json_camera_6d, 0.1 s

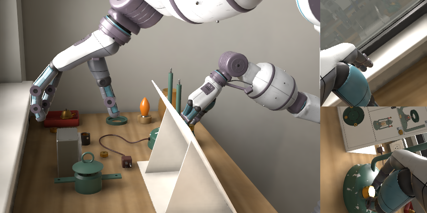R 99 58 1542, -39 74 55, -64 21 -74, 9, tips 23 38 153, 23 78 155, 9 56 78. L -165 6 908, -4 95 30, 99 0 12, 119, tips 21 14 152, 30 -130 154, 6 -130 154. Base. Camera 598, 3 -95 -30
{"right": {"position": [0.099, 0.058, 1.542], "rotation": [0.662, 0.639, -0.392, -0.640, 0.210, -0.739], "gripper": 0.009, "thumb": [0.023, 0.038, 0.153], "index": [0.023, 0.078, 0.155], "middle": [0.009, 0.056, 0.078]}, "left": {"position": [-0.165, 0.006, 0.908], "rotation": [-0.109, -0.307, 0.945, 0.993, 0.002, 0.115], "gripper": 0.119, "thumb": [0.021, 0.014, 0.152], "index": [0.030, -0.130, 0.154], "middle": [0.006, -0.130, 0.154]}, "base": [0.000, 0.000, 0.000]}

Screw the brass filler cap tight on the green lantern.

{"right": {"position": [0.101, 0.060, 1.540], "rotation": [0.667, 0.635, -0.391, -0.638, 0.215, -0.739], "gripper": 0.000, "thumb": [0.028, 0.060, 0.146], "index": [0.027, 0.057, 0.148], "middle": [0.009, 0.056, 0.079]}, "left": {"position": [-0.165, 0.008, 0.907], "rotation": [-0.110, -0.306, 0.946, 0.993, -0.001, 0.115], "gripper": 0.119, "thumb": [0.021, 0.014, 0.152], "index": [0.030, -0.130, 0.154], "middle": [0.006, -0.130, 0.154]}, "base": [0.000, 0.000, 0.000]}
